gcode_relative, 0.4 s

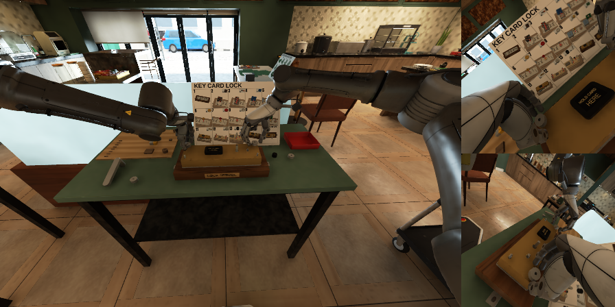R 659 -133 99, 0 -2 -100, -10 100 -2, 33, tips 15 27 134, 26 76 135, 6 75 135, -11 43 67. L 658 139 98, -1 1 -100, -99 14 1, 33, tips 14 -25 134, 26 -75 135, 6 -75 135, -11 -45 67. Base. Camera 142 -5 443, 79 -4 -62, -6 -100 0

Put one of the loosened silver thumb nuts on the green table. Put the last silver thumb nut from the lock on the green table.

T1 G91 G1 X-0.1 Y-1.4 Z-1.6 A-0.1 B0.0 C-35.6 S32.7
T1 M100 (index) 0.1 -1.0 0.1
T1 M100 (middle) 1.0 -0.2 0.0
T1 M100 (ring) 0.0 0.1 1.6
T2 G91 G1 X0.3 Y0.8 Z0.0 A-0.2 B0.2 C-35.6 S32.9
T2 M100 (middle) 1.0 -0.9 1.0
T2 M100 (ring) 0.0 0.5 1.3
